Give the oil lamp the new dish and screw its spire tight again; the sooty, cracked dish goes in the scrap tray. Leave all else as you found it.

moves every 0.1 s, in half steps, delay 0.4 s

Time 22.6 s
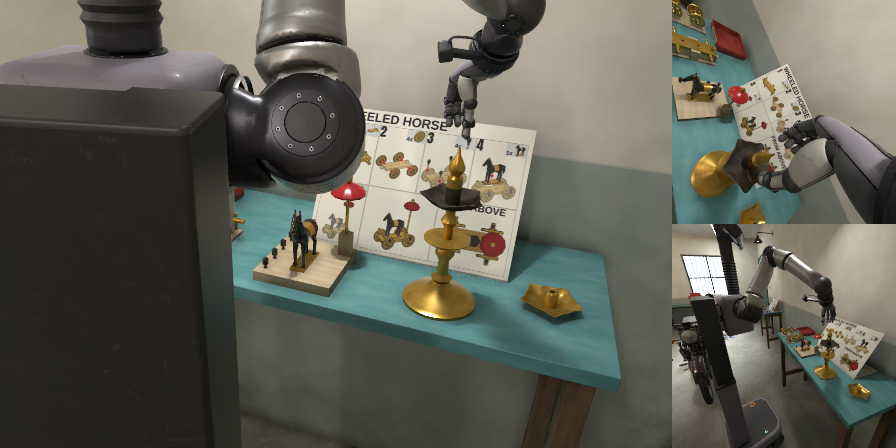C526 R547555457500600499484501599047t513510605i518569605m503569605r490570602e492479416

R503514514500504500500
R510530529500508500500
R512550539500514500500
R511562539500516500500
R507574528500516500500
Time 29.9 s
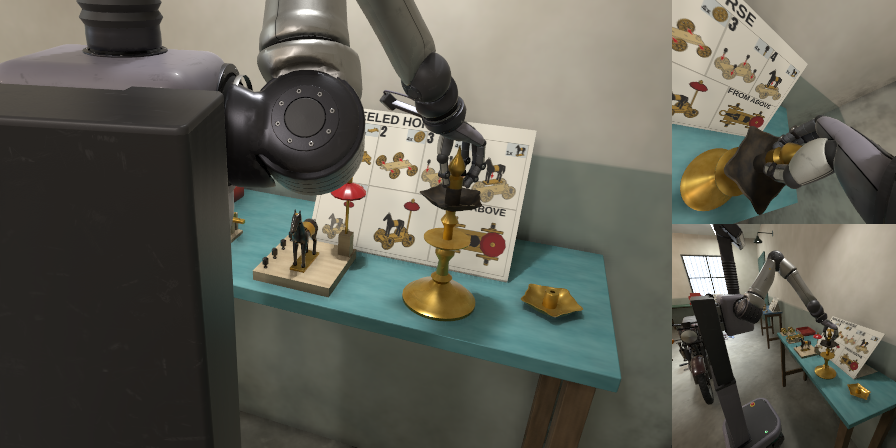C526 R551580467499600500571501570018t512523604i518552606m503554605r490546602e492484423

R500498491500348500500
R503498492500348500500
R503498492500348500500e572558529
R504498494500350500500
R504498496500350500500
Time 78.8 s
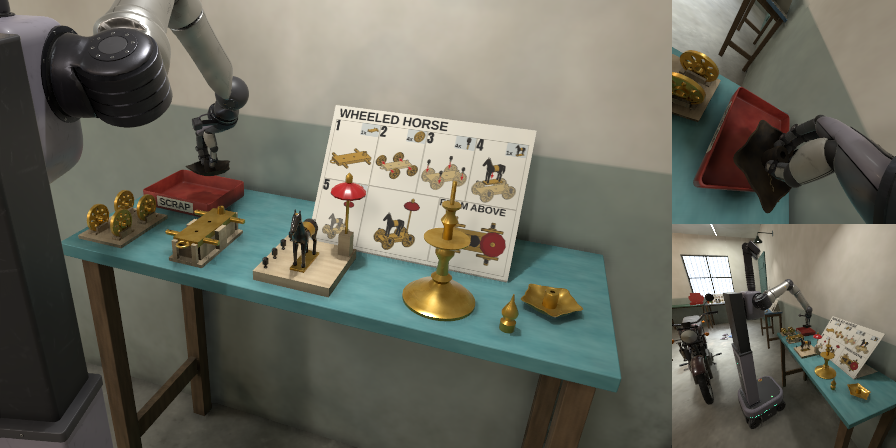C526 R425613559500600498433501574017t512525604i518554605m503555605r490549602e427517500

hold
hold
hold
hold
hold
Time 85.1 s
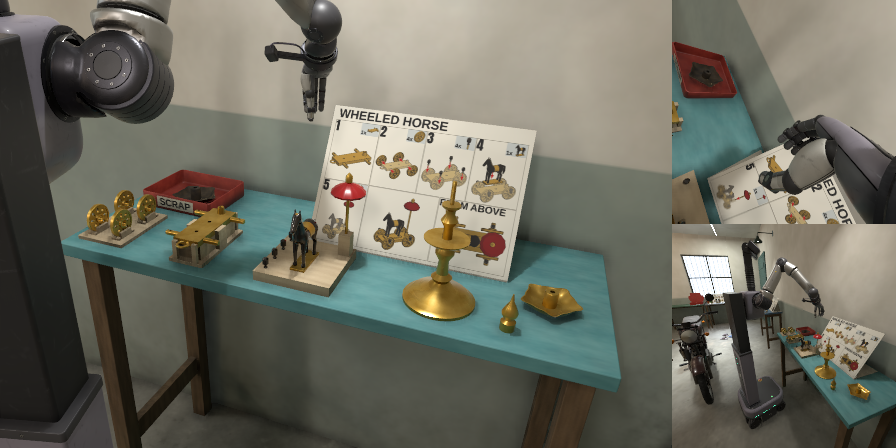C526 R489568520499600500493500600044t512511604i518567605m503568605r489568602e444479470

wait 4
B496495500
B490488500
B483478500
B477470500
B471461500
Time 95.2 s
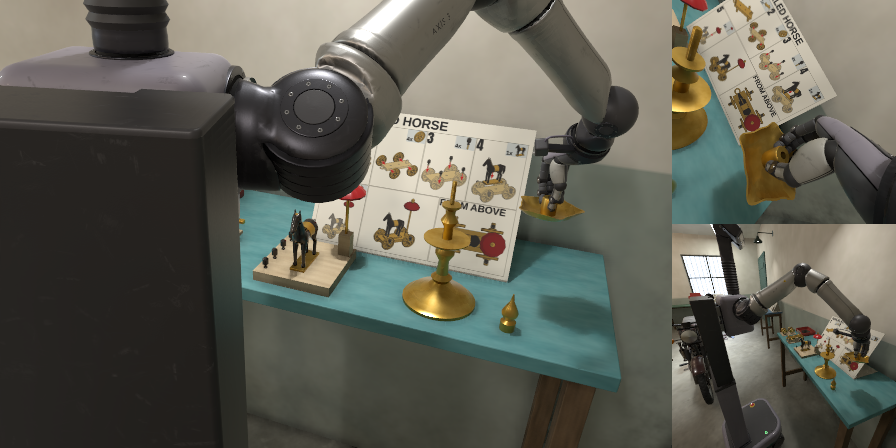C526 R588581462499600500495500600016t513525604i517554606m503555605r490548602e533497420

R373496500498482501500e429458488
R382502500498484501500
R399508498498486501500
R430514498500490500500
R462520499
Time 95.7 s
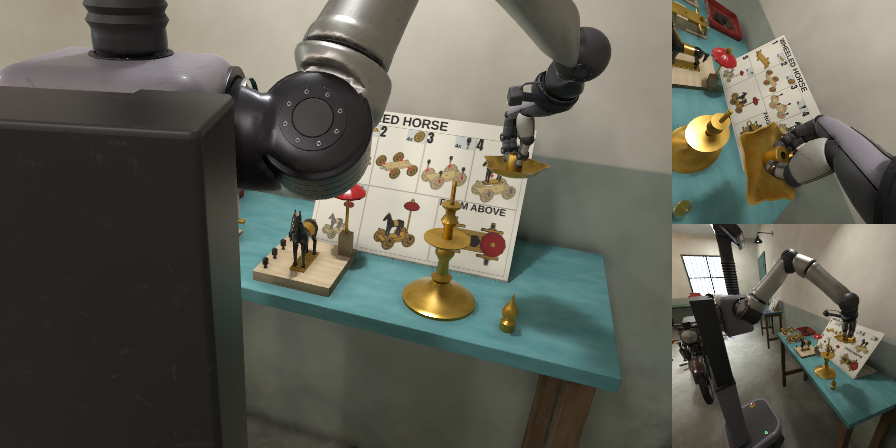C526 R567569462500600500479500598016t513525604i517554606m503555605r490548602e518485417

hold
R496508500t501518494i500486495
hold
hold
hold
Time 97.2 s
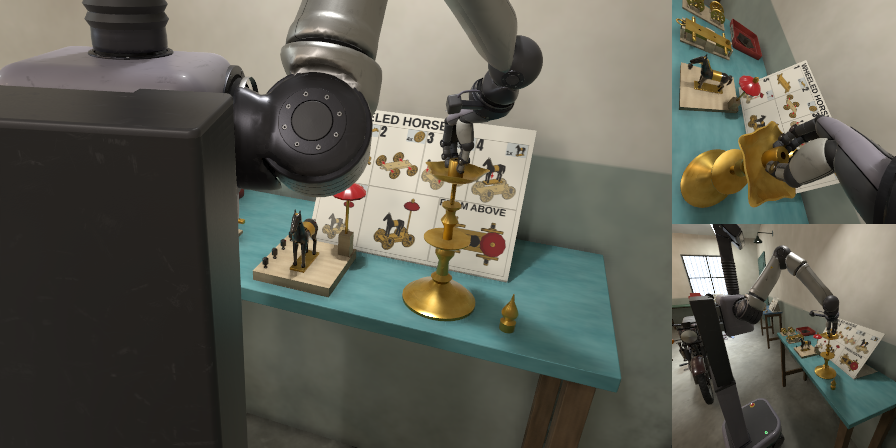C526 R549573464500600499471501596016t512525604i519553606m503555605r490548602e511483418

R498504501
R497504499
R497504499
hold
hold
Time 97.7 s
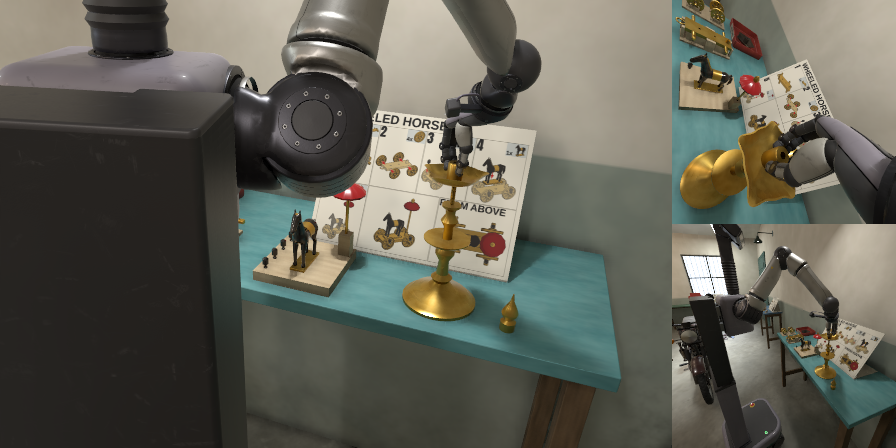C526 R550575464500600499471501596016t512525604i519553606m503554605r490548602e511483418

hold
R497510499
R497522499
R498530501t504519493i498487495
R498532501
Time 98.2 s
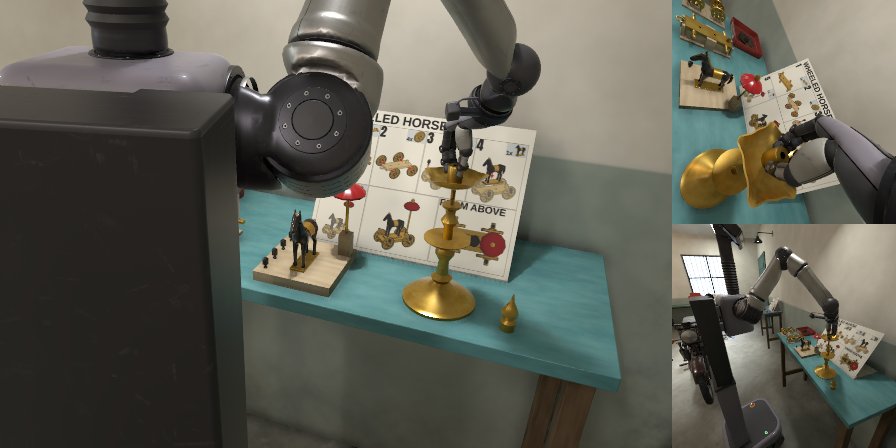C526 R550576464500600499471501596016t512524604i519553606m503554605r490548602e512484418

R498528501
R497526499
R497522499
R497518499
hold
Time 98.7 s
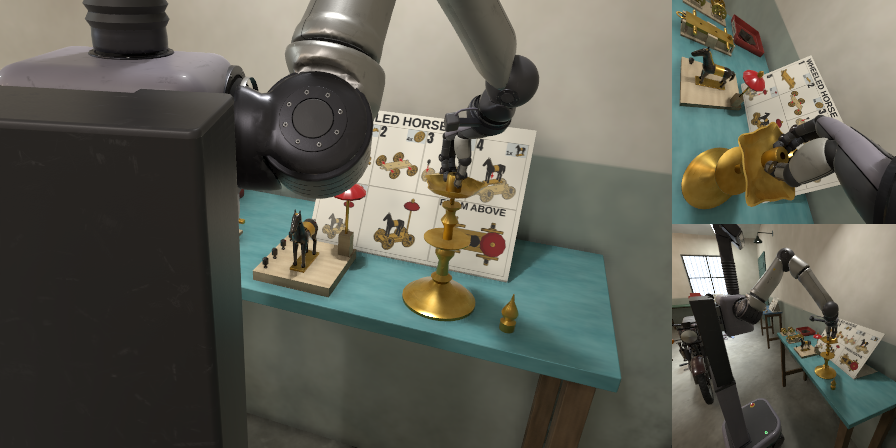C526 R550581464499600499471501596016t514524604i518552605m503553605r490548602e515486420

hold
R497500499
Rt501520493m500495498
hold
hold
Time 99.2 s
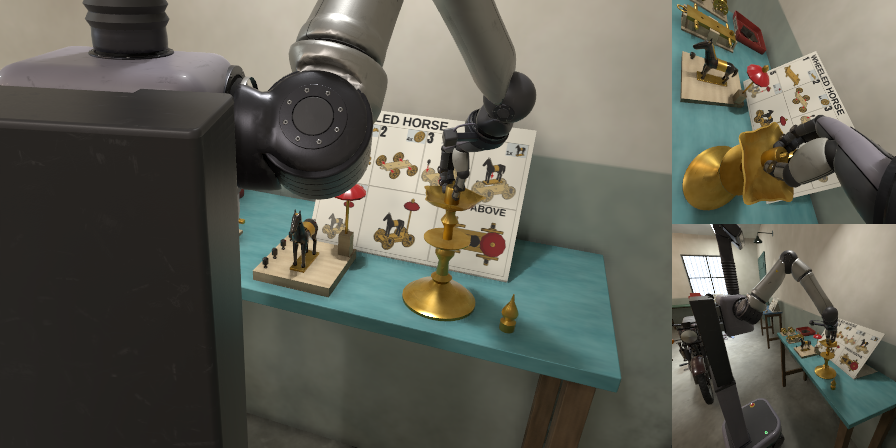C526 R550585464499600499471501596016t514524604i518552605m503553605r490548602e517488421

Rt500510497i499494498m501497499
R497500499500502500500t501500500i501500500m501500500
Rt500498500i500501500m500501500r500502500
R497496499t500498500i500502500m500503500r500503500
R496480497t500497500i500504500m500504500r500505500
R498458496500498500500t500493500i500509500m500508500r500511500
R506436490t500490500i500512500m500511500r500516500
R521426479500500500500t499492500e485472469
R553442454500504500500r500508500
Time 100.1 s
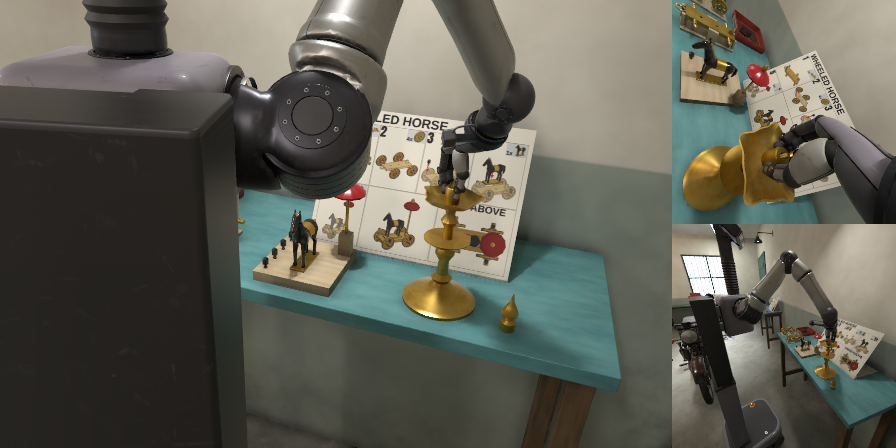C526 R550585464499600499472501596022t514521604i518555605m503556605r490551602e516487421

R583466428500506500500
R604492412500508500500
R608514407500510500500
R589552423500510500500
R565594442500510500500e594548488
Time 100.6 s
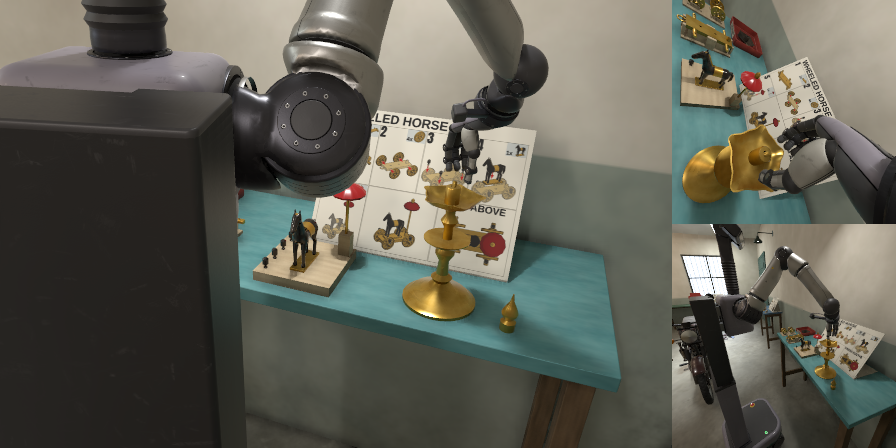C526 R554574460499600499472501596043t513511604i518567606m503567605r490567602e516483416

R535628467500510500500e594564497
R516646483499508498500e590574498
R507650492499508498500e585584501
R504644494499508498500e578588500
R503618496e564580498
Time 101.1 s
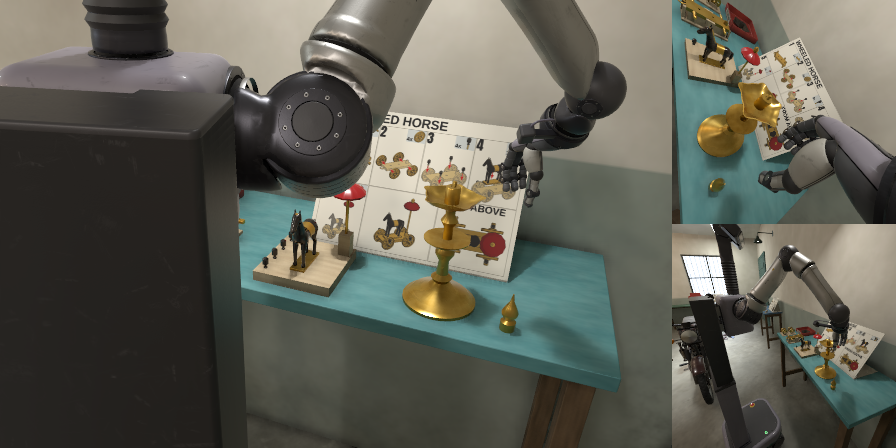C526 R573582445499600500478500598044t513511604i518567606m503568605r489568602e533490412

R501588497e547564495
R500552500
R497524499500502500500
hold
hold
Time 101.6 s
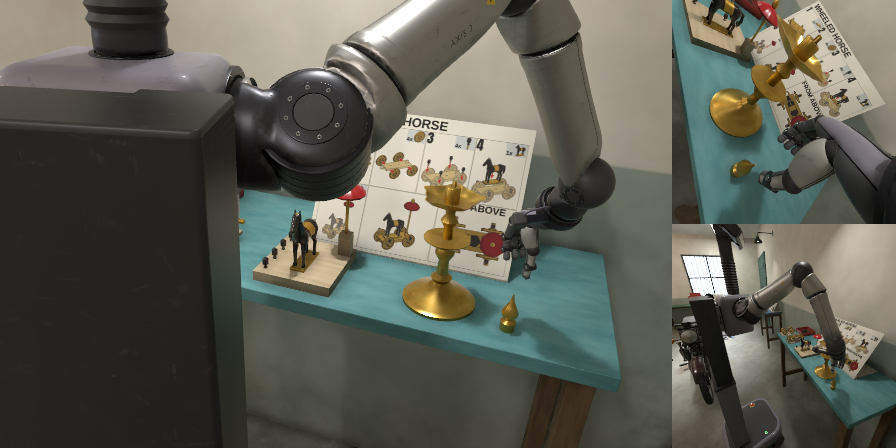C526 R575611443499600499483501599044t513511604i518567606m503568605r489568602e548506412

hold
R499518498
R501540497
R501564497
R499574498
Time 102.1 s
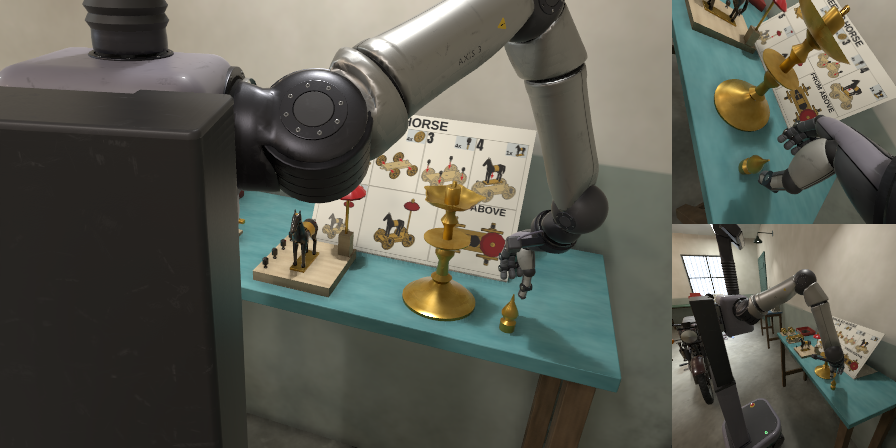C526 R575616443499600499484501599044t513511604i518567606m503568605r489568602e549508412

R497576499
R497568499
R500554500
R500540500501500497500
R500524500
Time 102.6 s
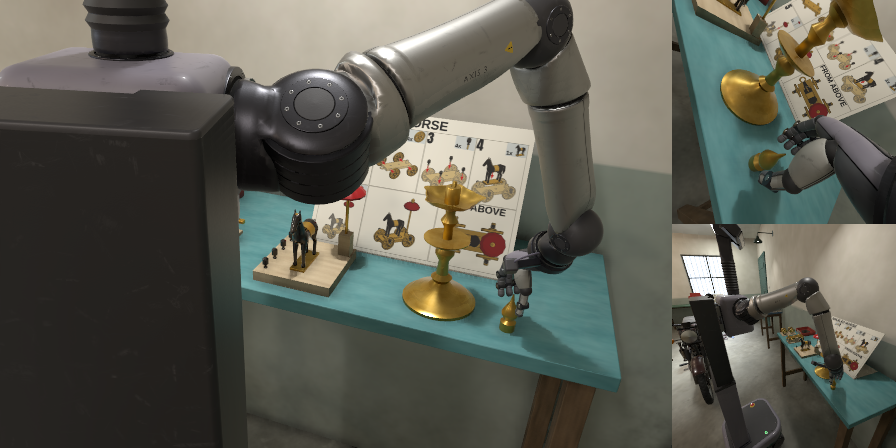C526 R575627443498600499484501599044t513511604i518567606m503568605r489568602e554518412

hold
hold
hold
Rt500505500i500496500m500496500r500496500
Rt500506500i500495500m500495500r500495500
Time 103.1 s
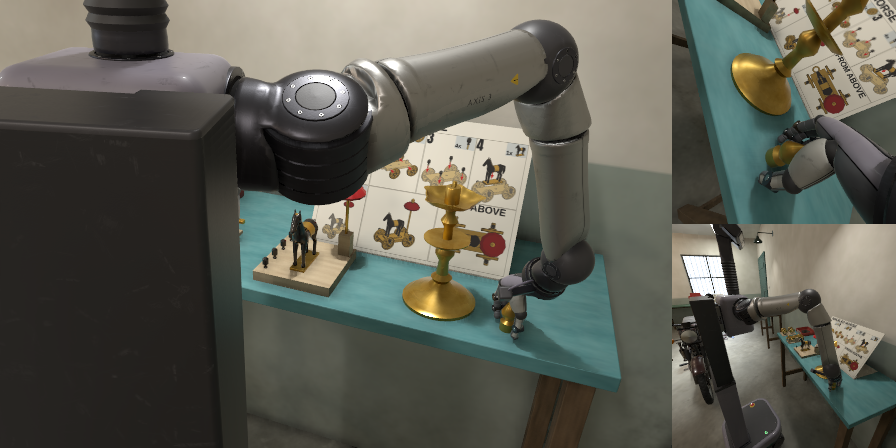C526 R576636443499600499484501599044t513511604i518567606m503568605r489568602e556525411

Ri500495500r500495500
Rt500504500i500494500m500495500r500495500
Rt500504500i500494500m500495500r500495500
Rt500504500i500494500r500495500
Rt500504500i500494500m500495500r500495500
Rt500504500i500499500m500496500r500495500
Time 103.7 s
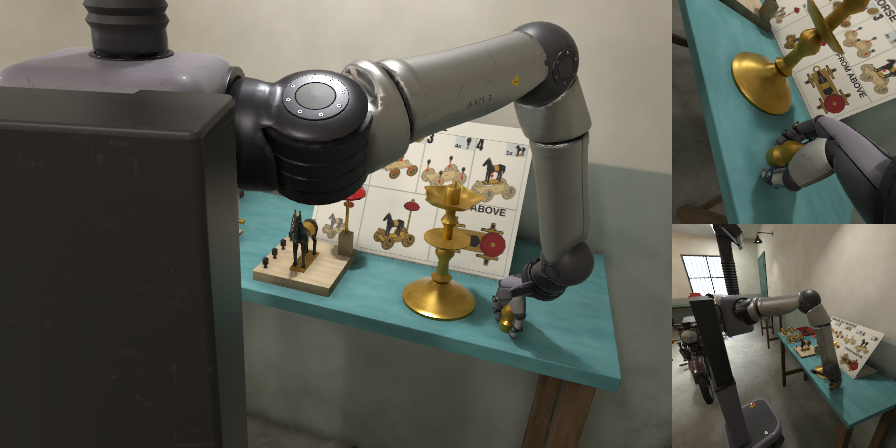C526 R576636443499600499484501599032t513517604i518561606m503562605r490562602e556525411

Rt500504500m500495500r500495500
Rt500504500m500495500r500495500
Rt500502499i499496499m500500499r500495500
Rt500508498i499493499m500498499r500497500
Rt501513496i499491497m501497498
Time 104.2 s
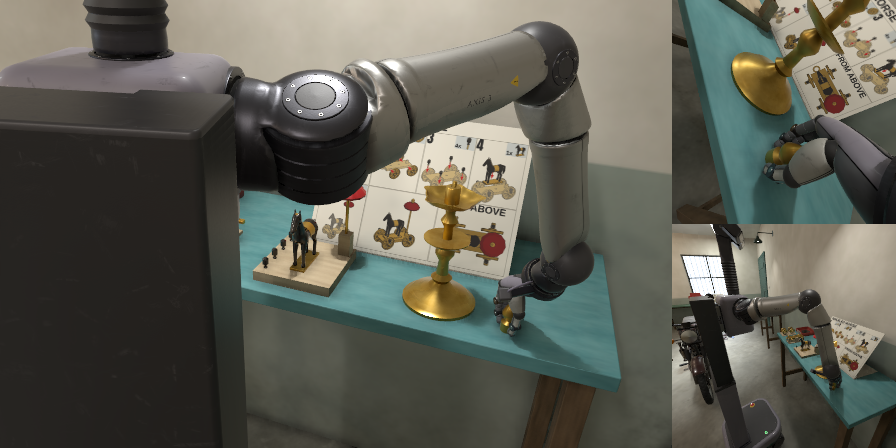C526 R576636443499600499484501599022t513522605i518556606m503556605r490554602e556525411

Rt500511497i500493498
Rt500508498i500495499
Ri500495499m500497499
hold
hold
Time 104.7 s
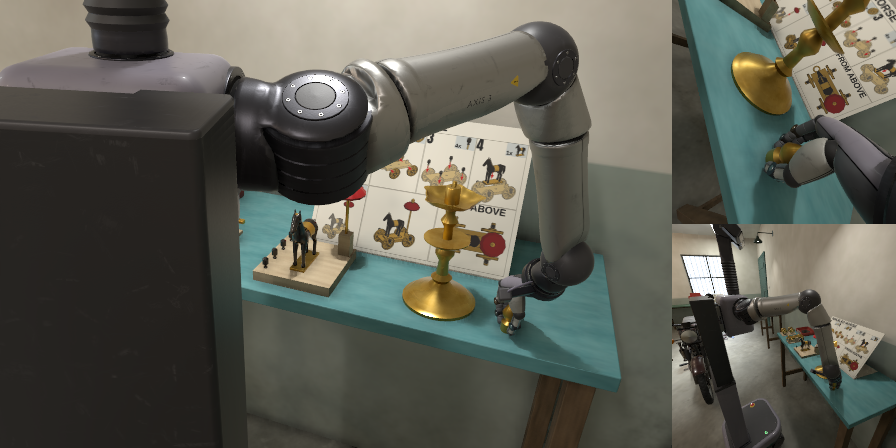C526 R576636443499600499484501599018t513524604i517554605m504555605r490550602e556525411

R497496499
R496486500e500488496
R496472500e497476495
R496450502
R497436499
R499430498
R499436498t501510497i500493498m500496499
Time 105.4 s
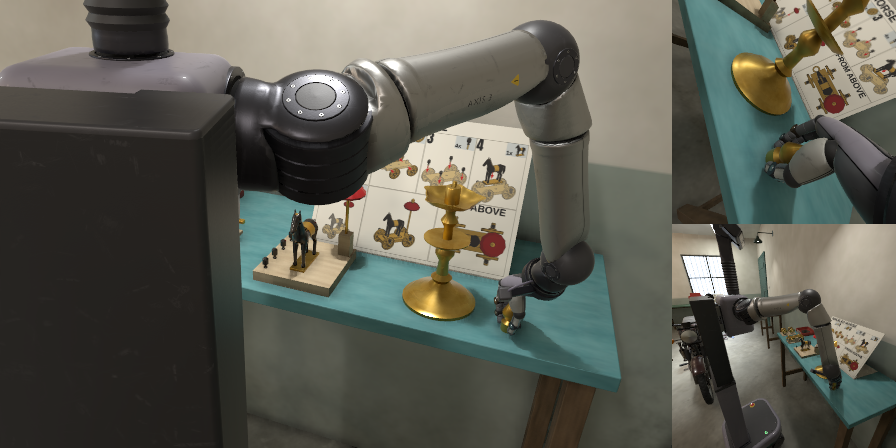C526 R576634443499600499484501599019t513523604i518554605m503556605r490550602e556524410

R499456498t501512497
R499476498i500492498
Rt501513496i499491497m500494498r500499500
hold
hold
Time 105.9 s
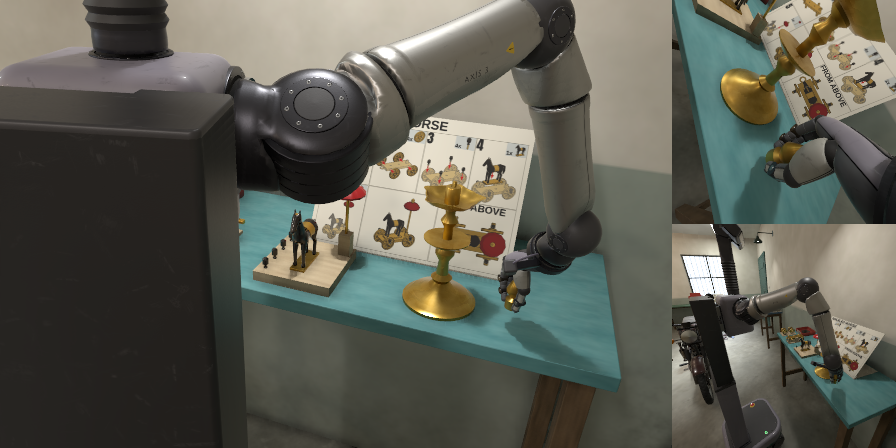C526 R575622443500600499484501599018t513524604i518554605m503556605r490550602e552514411

R499472498500494500500
R502444495500488500500
R505402491500480500500
R507374488500474500500e454428502
R511352486500470500500e448422499
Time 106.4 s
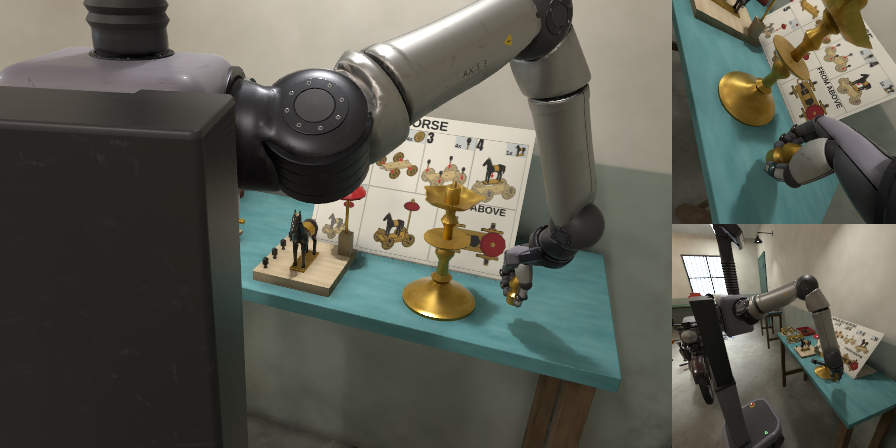C526 R576621443499600499484501599018t513524604i518554605m503555605r490549602e552513412

R511344486500468500500e446426495
R511342486498466501500e447434492
R507346488498462501500
R495368498498442501500
R479398512498420501500
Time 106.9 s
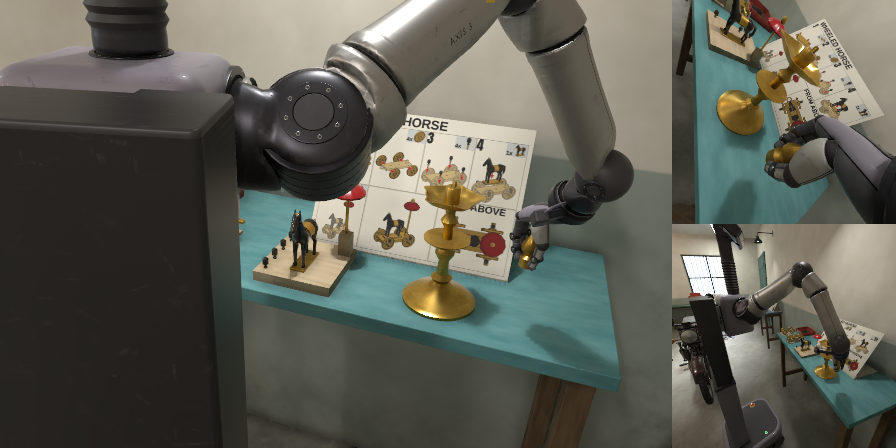C526 R578597440500600500467500594018t513524604i518554605m503555605r490549602e542499412

R465438528498402501500
R456470542500392500500
R448492548500388500500e504532536
R444500549500388500500e498534541
R442502550500388500500e490536547
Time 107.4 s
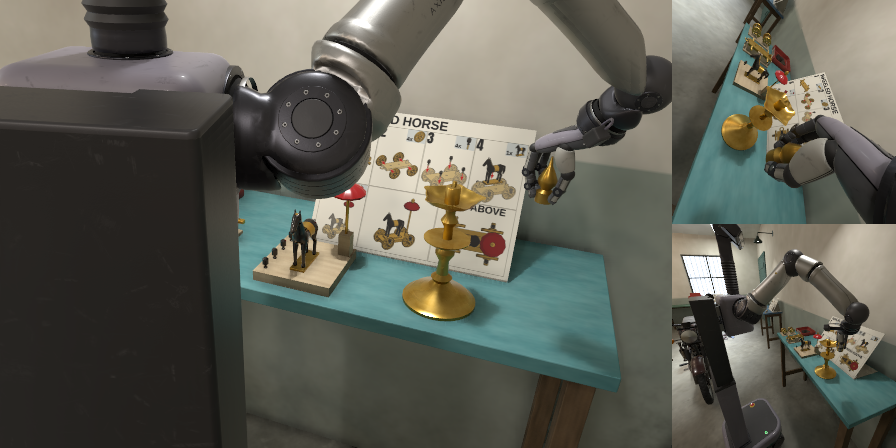C526 R577572440500600499430501571018t513524604i517554605m503555605r490549602e535492412

R442502550500388500500e479536553
R442502550501388502500e462538563
R441502549501388502500e446538568
R440502547498390501500e428538571
R440500547500390500500e413538569
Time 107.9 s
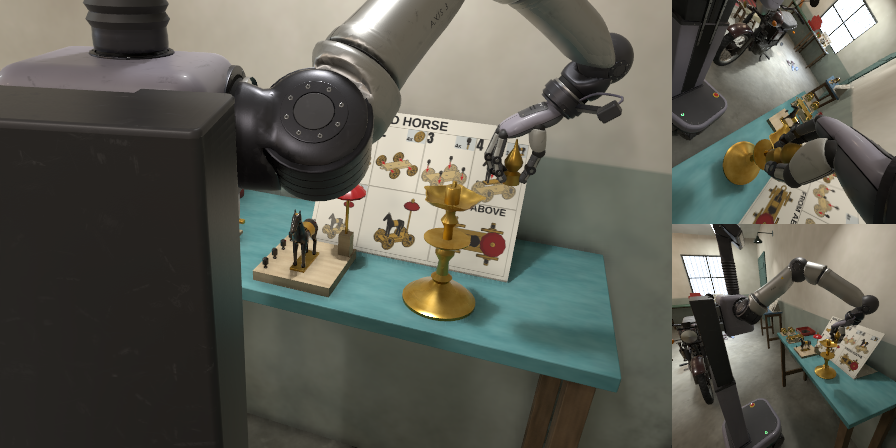C526 R568572449501600499400501501018t513524604i517554605m503555605r490549602e534498421

R445502542500398500500e411538563
R453504536500412500500e418534551
R469512524500436500500e441528533
R484516512500460500500e464522522
R495514503500480500500
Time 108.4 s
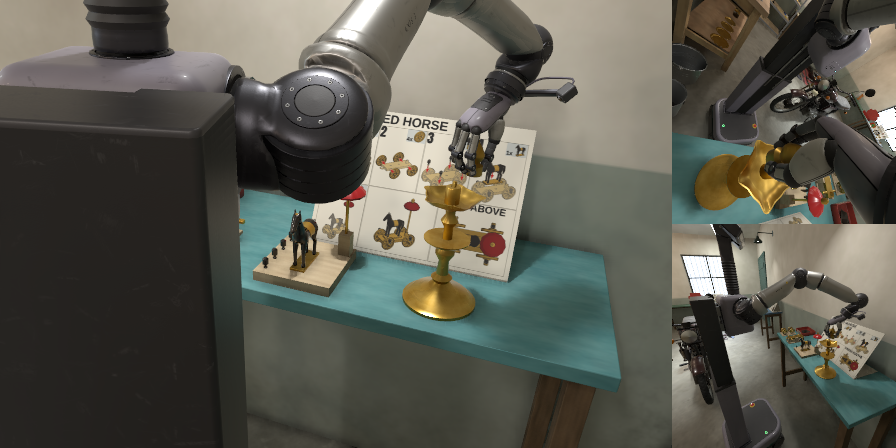C526 R558573459501600500428501430018t513524604i517553605m503555605r490549602e519505435

hold
R496502497
hold
hold
hold
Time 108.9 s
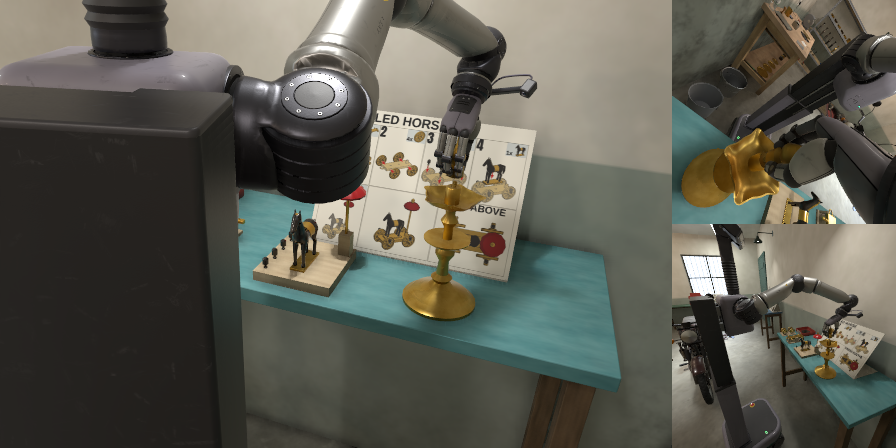C526 R555576463501600500453500412018t513524604i517553605m503555605r490549602e511510440

hold
hold
R498496496
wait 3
R498500496
R497502495
R499502494
R498502496
